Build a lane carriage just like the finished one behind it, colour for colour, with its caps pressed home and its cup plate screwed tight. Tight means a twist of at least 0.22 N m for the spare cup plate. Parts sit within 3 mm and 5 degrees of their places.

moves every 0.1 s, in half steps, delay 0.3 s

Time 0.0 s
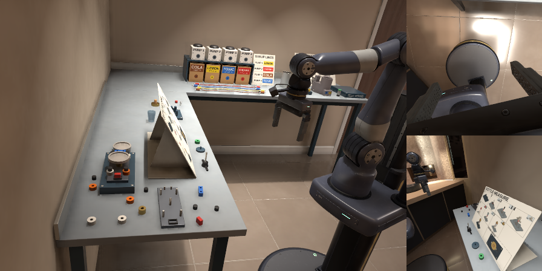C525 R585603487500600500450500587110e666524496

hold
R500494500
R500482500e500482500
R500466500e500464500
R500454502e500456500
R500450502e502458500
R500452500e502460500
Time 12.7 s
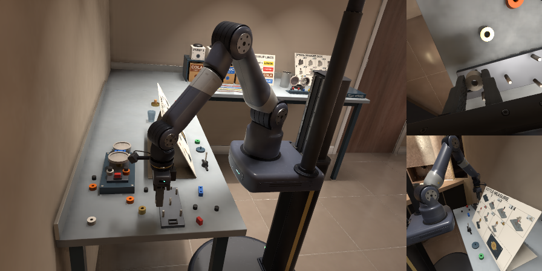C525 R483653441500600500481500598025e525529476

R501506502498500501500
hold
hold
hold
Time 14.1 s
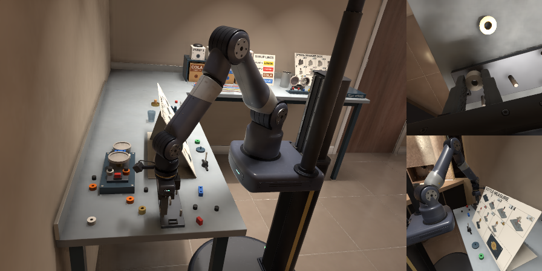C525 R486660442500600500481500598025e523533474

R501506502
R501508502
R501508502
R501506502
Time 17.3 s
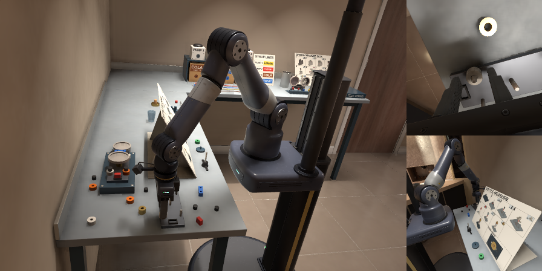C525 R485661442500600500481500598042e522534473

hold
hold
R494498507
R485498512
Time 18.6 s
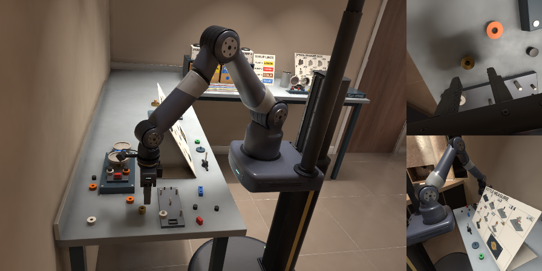C525 R469657452500600500481500598042e516534481

R471532519
R485538510
R495536504
R501528502
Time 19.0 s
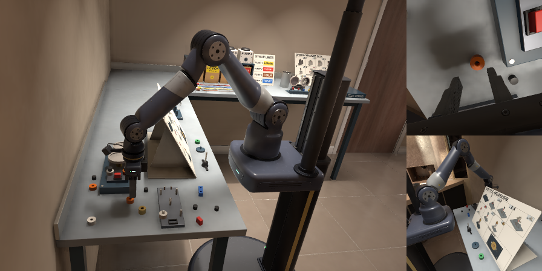C525 R457659460500600500481500598042e509538485

R501522502
R501514502
R501508502
R503504501
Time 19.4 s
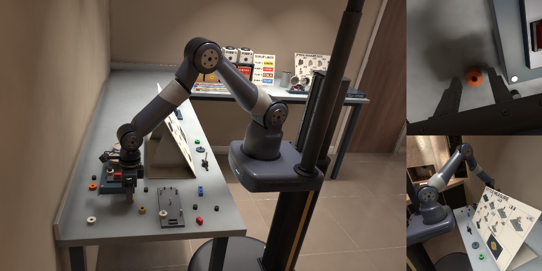C525 R455667461500600500481500598042e505544485

hold
R503498501500500500476
hold
hold
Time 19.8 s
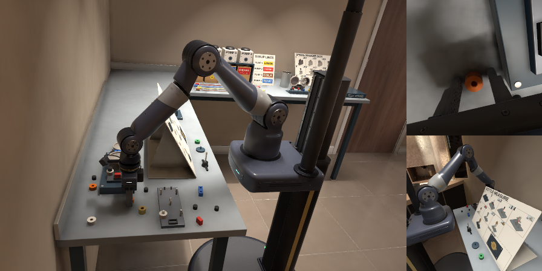C525 R455669461500600500481500598042e504546484

hold
hold
hold
hold
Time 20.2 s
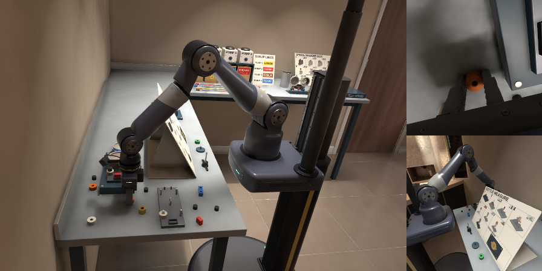C525 R455669461500600500481500598026e504546484

R503498501500500500490
hold
hold
R501498502
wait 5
R503498501
hold
R503498501
hold
hold
R503492501
R503484501
R503472501
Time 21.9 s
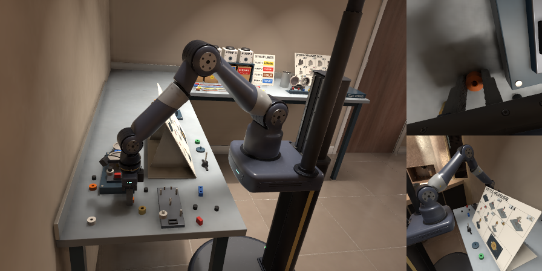C525 R455669461500600500481500598025e504546484

R503458501
R504444500
R515438499
R541450489
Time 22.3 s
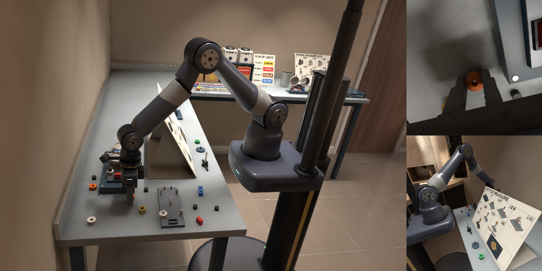C525 R455665460500600500481500598025e506544484

R564466478
R578484473
R580494474
R584498473
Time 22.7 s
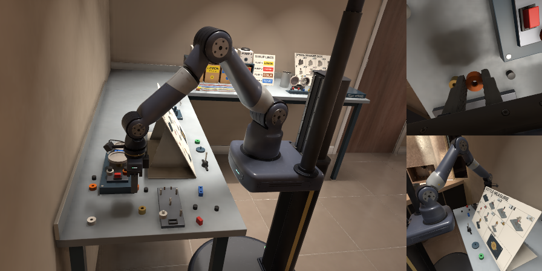C525 R461654458500600500481500598025e512535486

R582496474
R576498476
R571498478
R563500479
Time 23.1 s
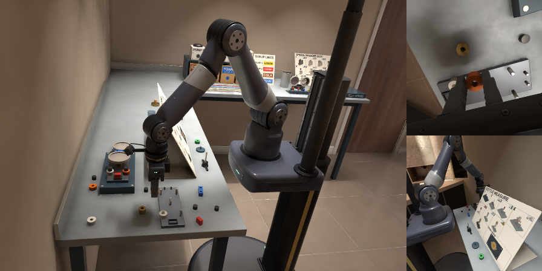C525 R479653452499600500481500598025e521528482

R557502481
R544510486
R533518490
R518522496
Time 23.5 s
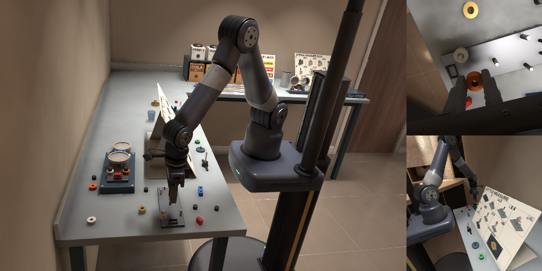C525 R492653447500600500481500598025e529525479

R508522499
R503516501
R501508502
hold
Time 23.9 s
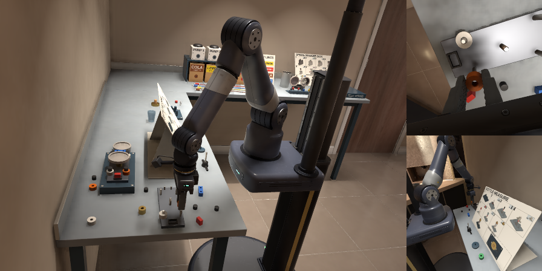C525 R499657444500600500481500598025e531526476

R501500502
hold
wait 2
R501500504
R501502504
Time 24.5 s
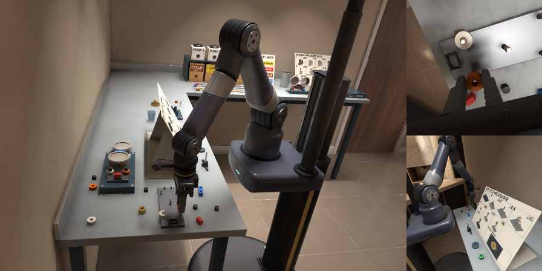C525 R499659444500600500481500598025e530527474

R501504502
R501506502
R501508502
R501508502
R501508502
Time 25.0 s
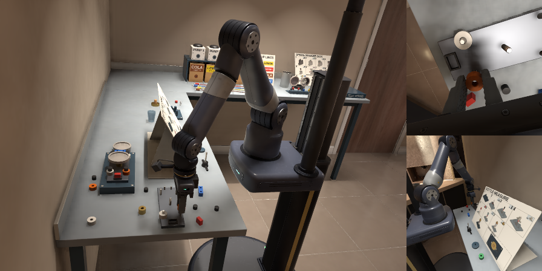C525 R499660444500600500481500598025e530527474

R503508501
R501508502
R501506502
R501506502
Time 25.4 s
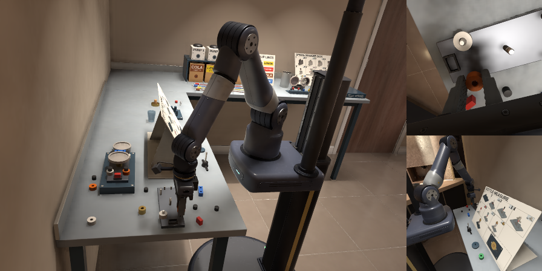C525 R499662444500600500481500598025e529529473

R501508502
R501508502
R501508502
R501508502
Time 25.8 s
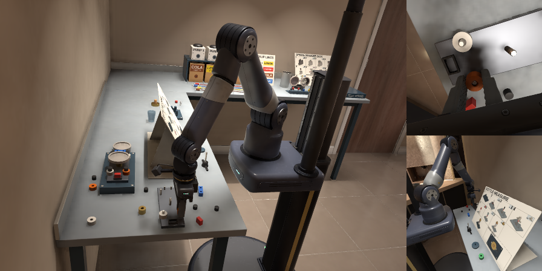C525 R499663444500600500481500598025e528530472

R501506502
R501504502
R501504502
hold
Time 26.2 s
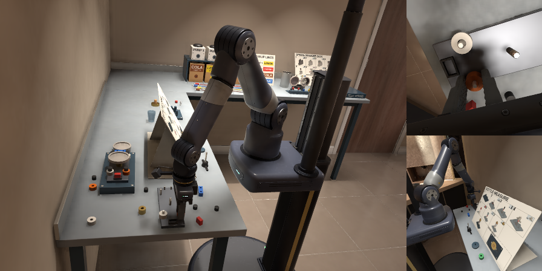C525 R499666444500600500481500598025e527531471

hold
R501500502500500500517
hold
hold
hold
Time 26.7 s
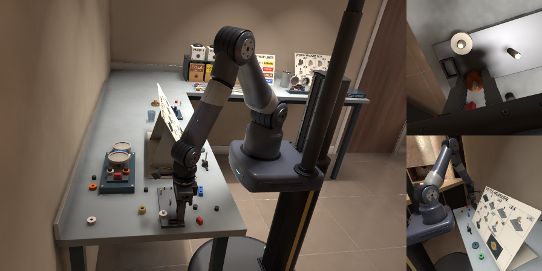C525 R499666444500600500481500598025e526532471

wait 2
R501496502
R501490502
R501478504
R503466503
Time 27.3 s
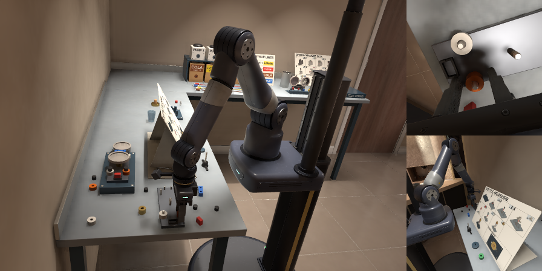C525 R499666444500600500481500598042e526532471

R501462502
R501468502
R501480502
hold
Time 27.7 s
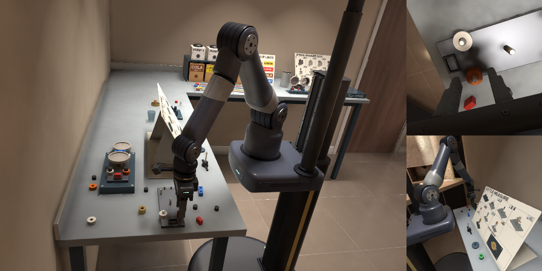C525 R499661444500600500481500598042e528529473

R501498502
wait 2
R494494500
R484490497
R468484495
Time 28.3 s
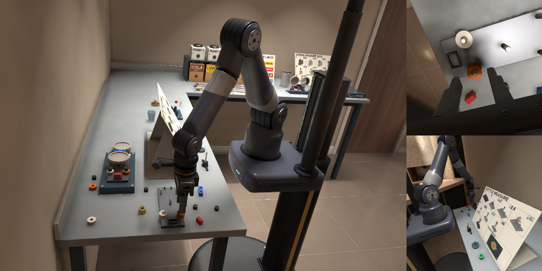C525 R499658444500600500481500598042e531526475

R452482492
R432484489
R418490486
R413494483
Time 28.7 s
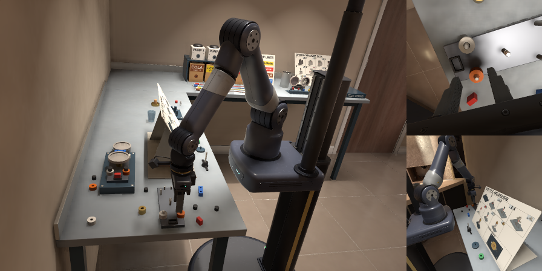C525 R496656443500600500481500598042e530527475

R413498485
R412498486
R412498488
R413498485
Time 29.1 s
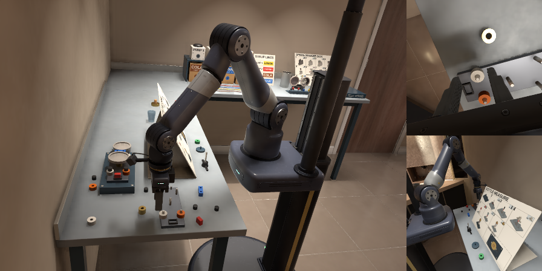C525 R479654440500600500481500598042e522532475

R415498485
R415498485
R413498485
R420504485
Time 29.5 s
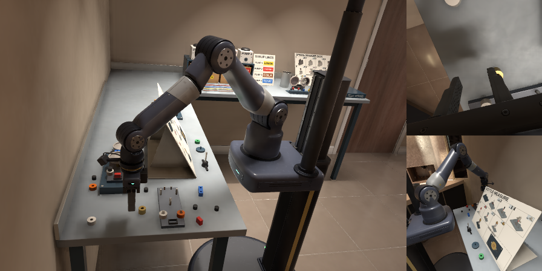C525 R459654437500600500481500598042e513542474

R429512488
R448528492
R466544496
R485548499
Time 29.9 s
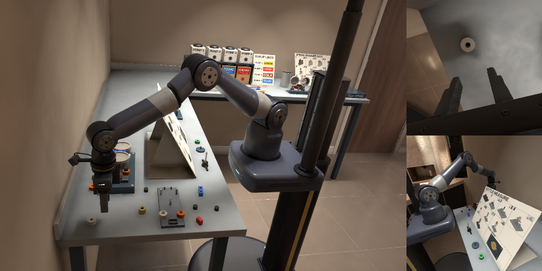C525 R440654433500600500481500598042e504556473

R496542501
R501534502
R501526502
R501516502
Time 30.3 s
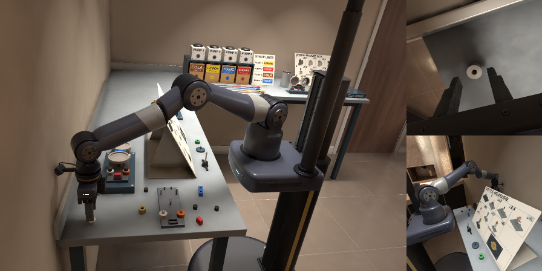C525 R432663432500600500481500598042e498570472

R501508502
hold
hold
R501498502498500501476
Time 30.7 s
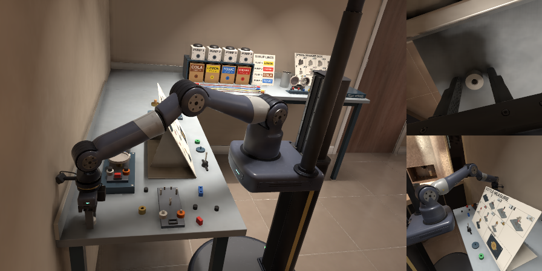C525 R432669432500600500481500598042e498574471

hold
R501498502500500500500
hold
hold
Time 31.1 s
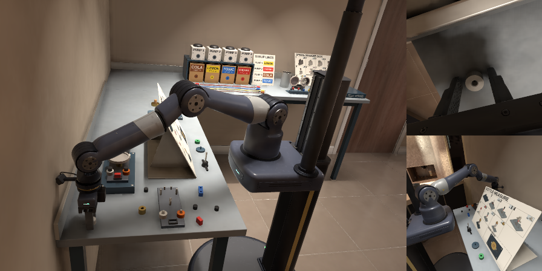C525 R432670432500600500481500598040e497574471

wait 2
R503498503500500500490
hold
R501498502
hold
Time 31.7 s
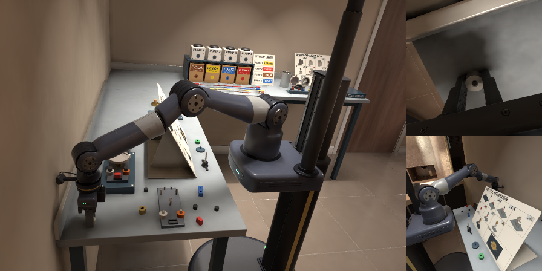C525 R432669432500600500481500598025e497574471

hold
hold
R501492504
R503484503
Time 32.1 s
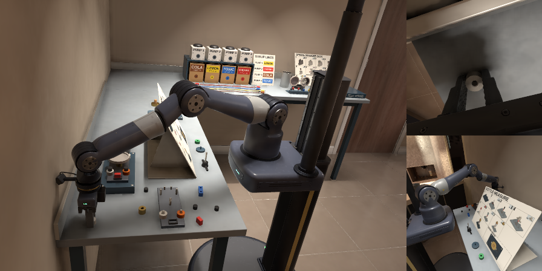C525 R432669432500600500481500598025e497574471

R503470501
R503458501
R504444505
R511436511
R533446524
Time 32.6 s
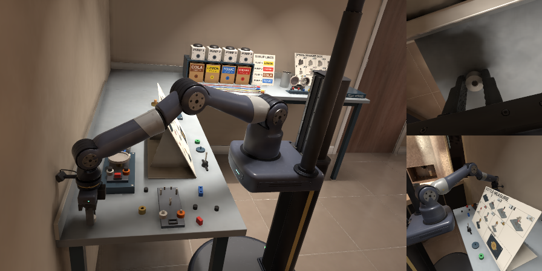C525 R432666432500600500481500598025e498572471

R555464539
R569480547
R571492548
R571498548
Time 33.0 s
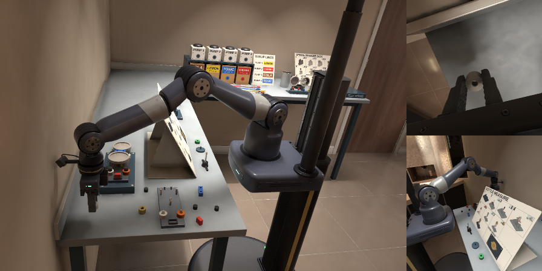C525 R433656433500600500481500598025e501560474

R572500550
R575498551
R575498551
R572498550
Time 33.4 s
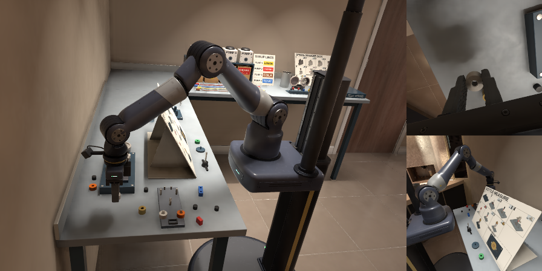C525 R450652444499600500481500598025e509543479

R572500550
R571498548
R571498548
R569498547
